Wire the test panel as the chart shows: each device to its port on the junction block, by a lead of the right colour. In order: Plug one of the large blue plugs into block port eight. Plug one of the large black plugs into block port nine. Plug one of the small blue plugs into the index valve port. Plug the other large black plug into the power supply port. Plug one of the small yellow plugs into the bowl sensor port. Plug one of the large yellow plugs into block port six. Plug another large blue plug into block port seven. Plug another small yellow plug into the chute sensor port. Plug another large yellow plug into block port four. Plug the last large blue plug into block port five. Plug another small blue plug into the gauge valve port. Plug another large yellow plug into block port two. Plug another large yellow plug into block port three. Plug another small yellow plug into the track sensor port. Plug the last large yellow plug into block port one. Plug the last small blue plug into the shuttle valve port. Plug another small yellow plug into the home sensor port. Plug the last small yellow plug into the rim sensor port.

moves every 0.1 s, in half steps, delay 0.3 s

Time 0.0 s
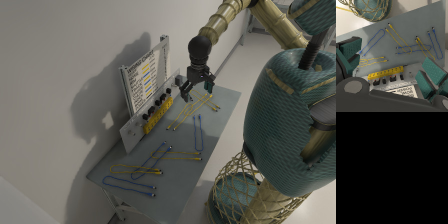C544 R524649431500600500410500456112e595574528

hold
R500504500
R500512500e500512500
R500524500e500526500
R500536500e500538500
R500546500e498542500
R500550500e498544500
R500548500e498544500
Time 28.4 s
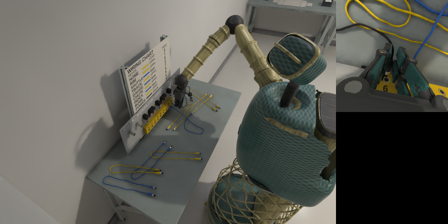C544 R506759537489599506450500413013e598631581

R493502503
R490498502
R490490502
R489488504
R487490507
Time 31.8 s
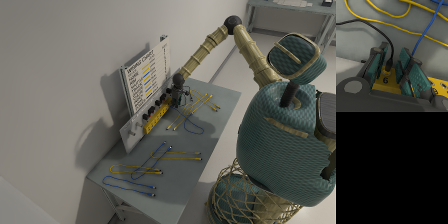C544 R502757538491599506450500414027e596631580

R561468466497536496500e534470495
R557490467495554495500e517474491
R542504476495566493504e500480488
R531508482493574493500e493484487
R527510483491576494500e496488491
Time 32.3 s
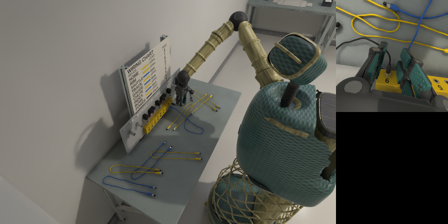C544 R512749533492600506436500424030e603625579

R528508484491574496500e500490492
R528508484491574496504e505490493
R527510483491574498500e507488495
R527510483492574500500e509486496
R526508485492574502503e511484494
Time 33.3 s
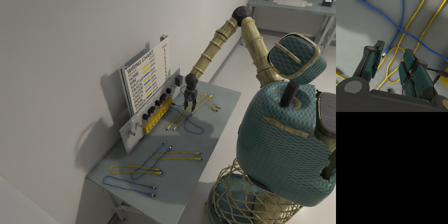C544 R527754524497600495412500547042e605616575

R502500498500504500500
hold
R500500500500498500484
R496514499504500497500e467488476
R490538502509500492480e414468433
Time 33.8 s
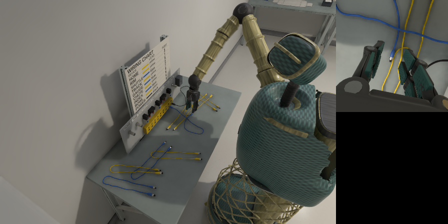C544 R530755523494600493425500566042e605611570

R488550500510500490500e391466413
R490550500509500492500e398478418
R496540503506500497500e424488435
R500528502e450494455
R502518498502500500500e467496468
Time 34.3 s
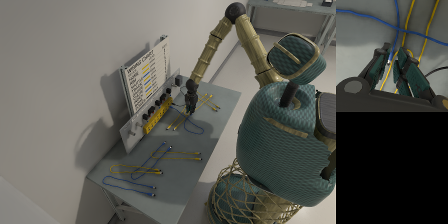C544 R528763523499600498425501566017e591606559

R503514495e472494469
R511510492e475490466
R518504486e478484461
R516506487e479486463
R507512493e474496468
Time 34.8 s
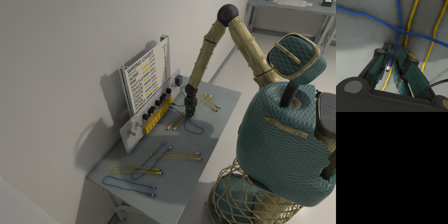C544 R528770523500600500425500566017e577604547

R502514498e478504480
R502514498
hold
hold
hold
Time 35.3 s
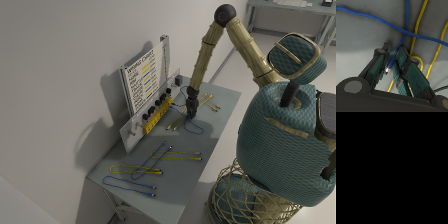C544 R530771521500600501425499566017e571601538

R502508500498500498483
hold
hold
hold
hold
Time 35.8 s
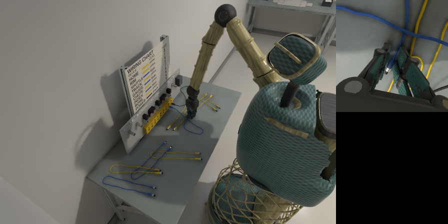C544 R531771521500600500425500566014e571601538

hold
hold
R502478498e511480486
R500448498502498498500e532458475
R496422501502490500500e555444477
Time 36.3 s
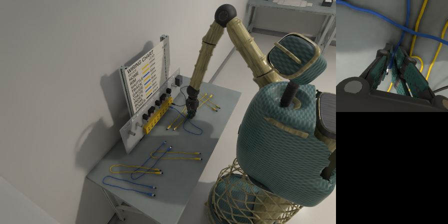C544 R530771521499600500425500566011e572602539

R496412501500478500500e573450498
R491422506500460500500e583474537
R486440511498442500500e580500566
R483454516498432500500e567518575
R482460514500430500500e557526572
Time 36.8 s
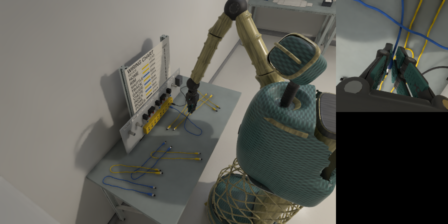C544 R530754521500600501418500557010e582592535

R482462512500432500500e549530566
R482464512500432500500e544532559
R484466511500432500500e541532553
R484466511500432500500e536532550
R484464511500432500500e533532546
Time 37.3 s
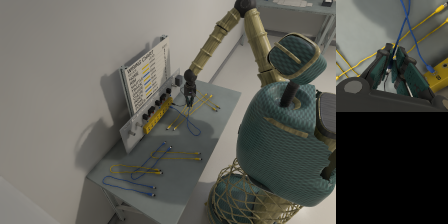C544 R525742524500600500400500498010e600595553

R482464514500430500500
R477466517500430500500
R467468521500434500500e511534535
R449476530500446500500e494538530
R436488539500460500500e476536521
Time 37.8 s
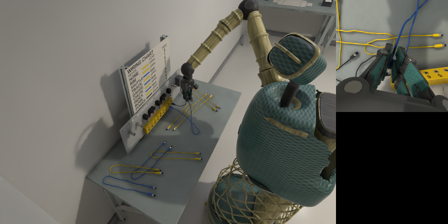C544 R521733528500600500421500438011e610603566

R438498537500476500500
R450502526
R474502513
R491500504
hold
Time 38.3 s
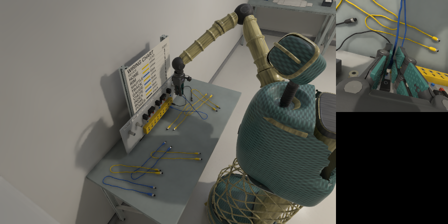C544 R507729537501600500450500413011e607612572

hold
hold
hold
hold
hold
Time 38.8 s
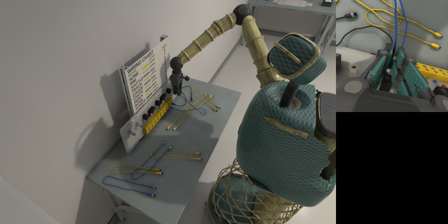C544 R505729538501600500450500413011e604613572

R495496497497498496500
R489494496495498493500
R487496498497498494500
R490498502
R493502503500500500500
R493506503
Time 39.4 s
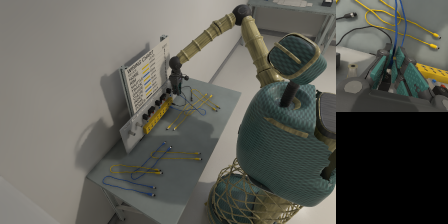C544 R504728538503600498451500413011e603614572

R491504504
R491500504
R491496506
R489496506
R485498509
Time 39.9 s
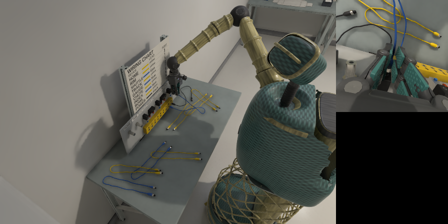C544 R501729538505600498451500413011e601615572

R485498509
Re498504502
hold
R493498503
hold
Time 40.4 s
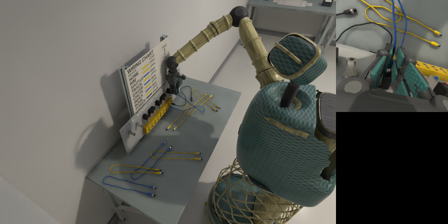C544 R500729539505600497451500413010e599615571

hold
R496498501
R502498500
R504498497
hold
hold
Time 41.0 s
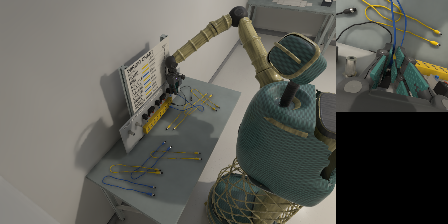C544 R500729539505600497451500413010e599616572

R500498498
hold
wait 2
R502498500500500500517
hold
R504498497
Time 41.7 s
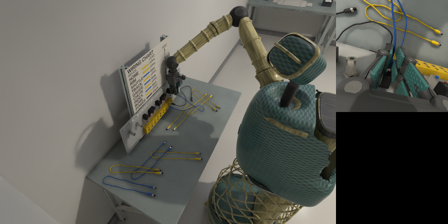C544 R500729539504600498451500413010e600615572

R502498498
hold
R500498500
R504492497
R515470491
R530452486500494500500
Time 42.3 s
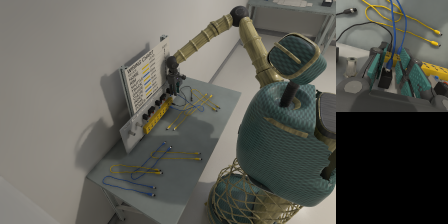C544 R500729539504600498451500413028e600615572

R553460492500474500500e560494517
R564482506500452500503e568514534
R554506528500436502500e561532543
R537520544500428502504e550544545
R530532549500426500500e541554545
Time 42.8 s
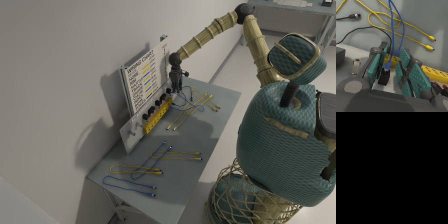C544 R507721537504600499458500409028e608612572

R530540549500426500500e539556541
R530548549500424502500e538556539
R530554549500424502504e538556537
R530556549498426502500e539556533
R530556549498426502500e541556531
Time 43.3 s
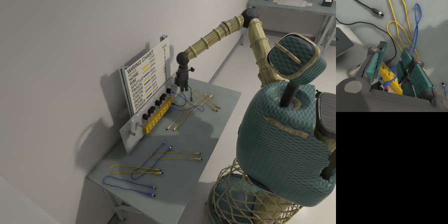C544 R518727548503600501522500402033e622624584

R530554549500424502500e540556529
R530554547500424502504e539554525
R530554547498426502500e539552521
R530552547498428500500e538548519
R526546542500438500500
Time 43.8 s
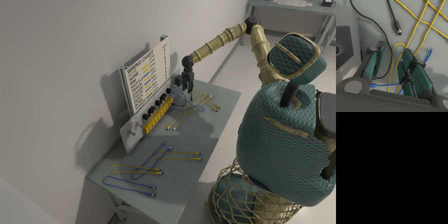C544 R526742562501600501580500440037e633639593

R520536531500452502500
R509518515500474502500
hold
R500498498502498500500
hold
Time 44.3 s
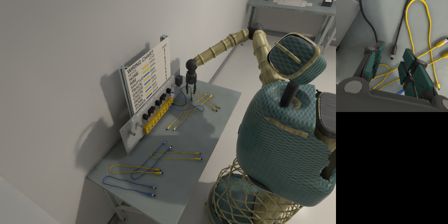C544 R533755574500600500600500496041e642651598

hold
R504528501500500500486
R509554504500500500482e493522505
R509558504e491524506
R504546501e489516504
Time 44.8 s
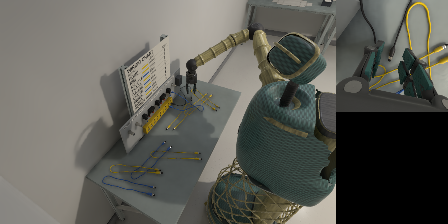C544 R533755574500600500600500500041e642651598

R502536498e491512504
R502528498
R502520500
R500514500
hold
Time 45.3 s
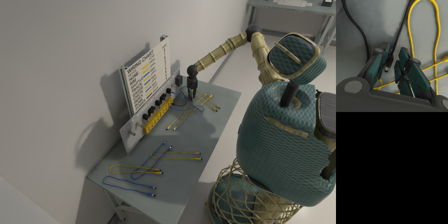C544 R535768575500600500600500500023e639656599

R498504498
R498504498498500500490
R500504498498500500490
R500504500500500500481
R500504500
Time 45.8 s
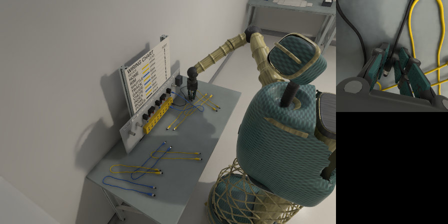C544 R535771575500600501600500500023e638656599

hold
hold
hold
hold
R500476500
R500446498
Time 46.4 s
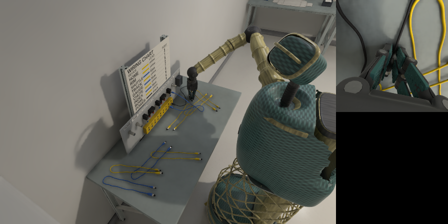C544 R535771575500600500600500500012e638657599

R499418496500510500500e527480495
R502412491500522498500e529478494
R504426487500542498500e523476493
R503444485500560498500e515476493
R505458483500568498500e509478492
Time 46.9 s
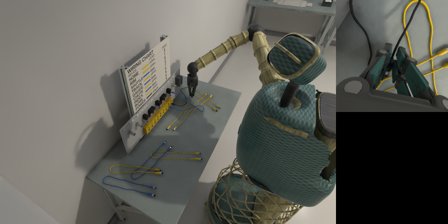C544 R535759575499600500600501495012e642654598

R507466482500570498500e507480493
R505468483500570498500e507482495
R505470483500570498500
R505470483500570500500
R507470482500568500500e509480492
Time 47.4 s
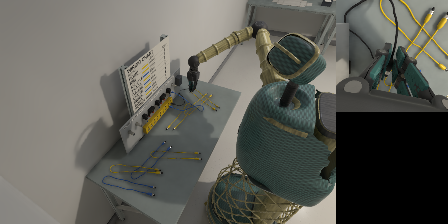C544 R536746571500600500581500442012e647648597

R507466482500568498500e504478491
R505468483500570498500e502478491
R504470481500570498500e504478491
R505470483500570498500e504476489
R501470484500570498500e500474490
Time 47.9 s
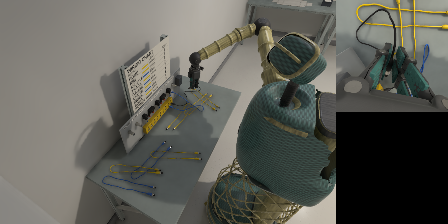C544 R538738567500600500529500404012e649642595

R492470489500568500500e494472489
R471478506500560500500e473468487
R447486520500548498500e451470487
R442496528500528498500e443482491
R452504526e456492496
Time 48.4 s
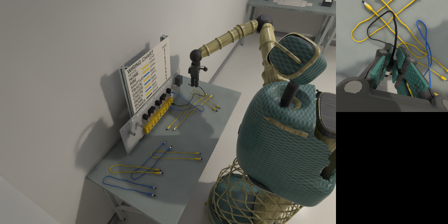C544 R537730563500600500466500406012e649636592

R474502515500502502500
R493500503
hold
hold
R493498497502500502500
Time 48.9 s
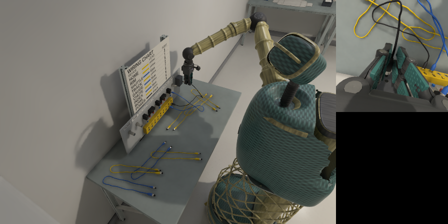C544 R526729569501600499450500413012e638631590

R487496496
R485496499
R490498502
R493502503
R493506503
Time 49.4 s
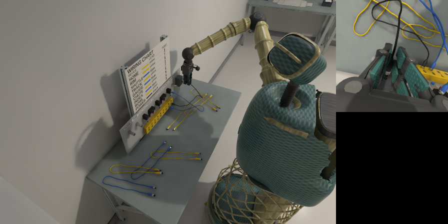C544 R524729568500600501450500413012e636630589

R493504503
R489500504500500500500
R487500505
R487500507
R485502507500500502500
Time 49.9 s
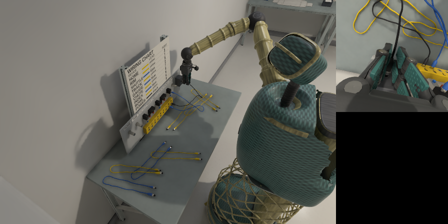C544 R523729569500600501450500414012e635630589

R483502507
hold
hold
R496500501
R502500498e509506502
